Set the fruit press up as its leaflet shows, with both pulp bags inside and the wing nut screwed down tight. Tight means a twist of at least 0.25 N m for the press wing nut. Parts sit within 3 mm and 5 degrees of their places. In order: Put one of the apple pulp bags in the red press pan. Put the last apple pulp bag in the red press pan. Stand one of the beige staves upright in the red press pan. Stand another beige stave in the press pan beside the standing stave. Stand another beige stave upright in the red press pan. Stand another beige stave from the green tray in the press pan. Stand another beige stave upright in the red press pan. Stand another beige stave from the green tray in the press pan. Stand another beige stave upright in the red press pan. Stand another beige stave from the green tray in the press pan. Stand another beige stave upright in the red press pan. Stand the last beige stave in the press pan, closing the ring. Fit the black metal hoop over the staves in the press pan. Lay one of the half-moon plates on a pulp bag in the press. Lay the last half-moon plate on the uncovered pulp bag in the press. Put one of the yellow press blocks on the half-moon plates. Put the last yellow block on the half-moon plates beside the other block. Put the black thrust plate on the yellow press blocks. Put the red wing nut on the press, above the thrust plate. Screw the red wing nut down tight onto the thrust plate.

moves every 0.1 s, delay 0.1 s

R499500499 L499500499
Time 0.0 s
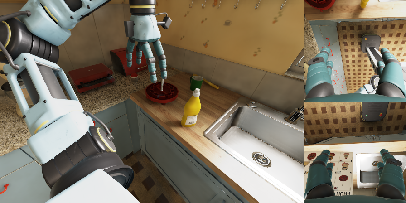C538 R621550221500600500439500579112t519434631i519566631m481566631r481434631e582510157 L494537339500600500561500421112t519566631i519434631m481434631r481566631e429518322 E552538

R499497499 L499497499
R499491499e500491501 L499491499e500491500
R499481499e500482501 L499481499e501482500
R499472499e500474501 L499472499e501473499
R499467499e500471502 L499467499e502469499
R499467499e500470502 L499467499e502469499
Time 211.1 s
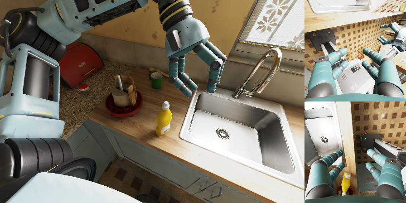C547 R588565268500600500452500412054t518465631i519535631m481535631r481465631e620543209 L527543304543578454569439462034t519525631i519475631m481475631r481525631e431526327 E529547

B485449523
B484446524
B483444525
B483441527
B482439528
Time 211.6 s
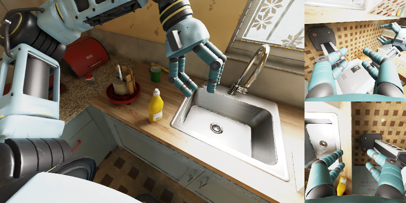C547 R588565268500600500452500412054t518465631i519535631m481535631r481465631e620543209 L527543304543578454569439462034t519525631i519475631m481475631r481525631e431526327 E529547

B481437528
B481435529
B481433530
B481432531
B480431531
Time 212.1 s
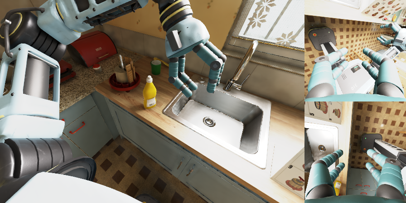C547 R588565268500600500452500412054t518465631i519535631m481535631r481465631e622543208 L527543304543578454569439462034t519525631i519475631m481475631r481525631e432526325 E529547

B480430531
B479429532
B479428533
B479427533
B480427532
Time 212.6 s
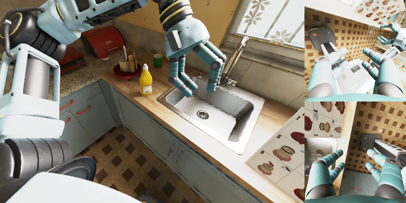C547 R588565268500600500452500412054t518465631i519535631m481535631r481465631e619543210 L527543304543578454569439462034t519525631i519475631m481475631r481525631e430526328 E529547

B479427532
B479427533
B479428533
B480429532
B480429532
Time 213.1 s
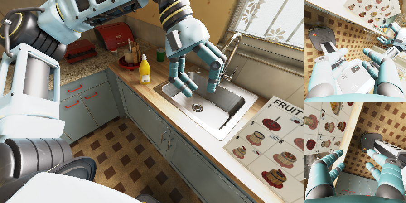C547 R588565268500600500452500412054t518465631i519535631m481535631r481465631e619543210 L527543304543578454569439462034t519525631i519475631m481475631r481525631e430526328 E529547

B480430531
B480432531
B481433530
B481435529
B482437528
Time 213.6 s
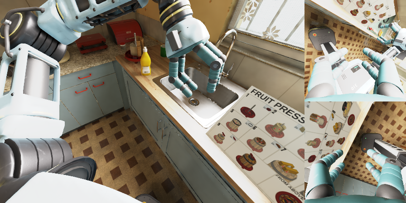C547 R588565268500600500452500412054t518465631i519535631m481535631r481465631e619543210 L527543304543578454569439462034t519525631i519475631m481475631r481525631e430526328 E529547

B482439528
B483440527
B483443526
B484446524
B485449523
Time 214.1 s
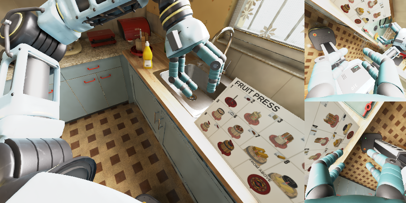C547 R588565268500600500452500412054t518465631i519535631m481535631r481465631e619543210 L527543304543578454569439462034t519525631i519475631m481475631r481525631e430526328 E529547

B486451522
B486454521
B487458519
B488461518
B489464516
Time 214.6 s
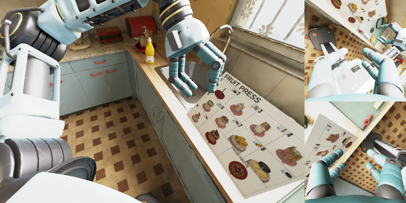C547 R588565268500600500452500412054t518465631i519535631m481535631r481465631e620543210 L527543304543578454569439462034t519525631i519475631m481475631r481525631e430526327 E529547

B490467515
B492471513
B493475511
B493479509
B494483508
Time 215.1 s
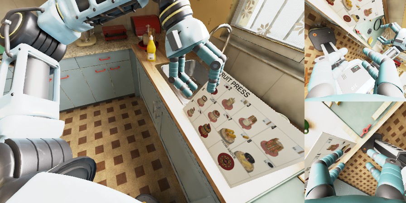C547 R588565268500600500452500412054t518465631i519535631m481535631r481465631e620543209 L527543305543578454570439462034t519525631i519475631m481475631r481525631e431526326 E529547

B496486507
B497490505
B498494503
hold
hold
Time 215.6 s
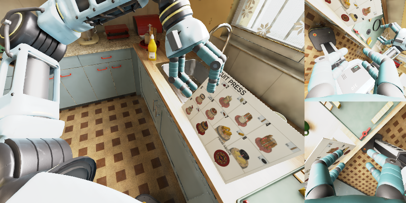C547 R588565268500600500452500412054t518465631i519535631m481535631r481465631e621543209 L527543304543578454569439462034t519525631i519475631m481475631r481525631e431526325 E529547

hold
E492499
E469496
E437492
E403489
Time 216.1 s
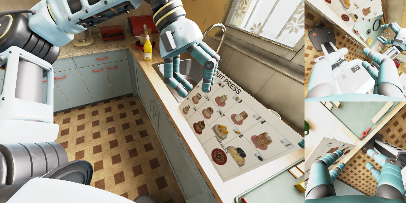C547 R586565271500600500455500411054t518465631i519535631m481535631r481465631e622543212 L525543305544578455571439464034t519525631i519475631m481475631r481525631e428526322 E527547

E375486
E358484
E354484
E363485
E385487
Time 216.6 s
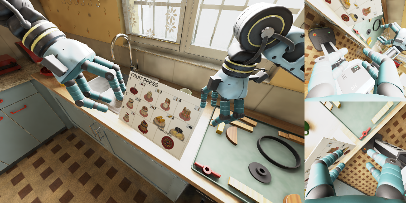C542 R540566316500600500524500403054t518465631i519535631m481535631r481465631e605545295 L471545303563578495577439519034t519525631i519475631m481475631r481525631e387528253 E487542

E418491
hold
hold
hold
hold
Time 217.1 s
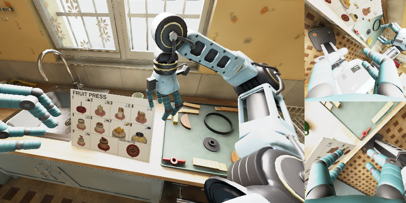C540 R508567325500600500556500417054t518465631i519535631m481535631r481465631e576546327 L447545287561578517566439544034t519525631i519475631m481475631r481525631e386529212 E466540

hold
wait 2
R505504505500502500500t500505500i500495500m500495500r500505500 L500502505
R511511512500504500500e515500492 L498506514
R522522526500508500500t500505500i500495500m500495500r500505500 L497512528
R532532538500511500500t500501500i500498500m500498500r500502500 L496517539
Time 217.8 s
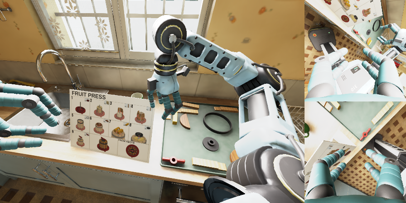C540 R509569327500600500554500416047t518469631i519531631m481532631r481469631e577546327 L447546290561578517566439544034t519525631i519475631m481475631r481525631e386529213 E466540

R542541550500515500500t500507499i500490499m500490499r500510498 L496517539
R548547556501517500500t500502500i500498500m500498500r500502500 L497514532
R551550559501518500500t500506499i500492499m500492499r500509498 L498508519
R552551560501518500500t500499500i500502500m500502500r500498500 L499504508
R552551560501518499500
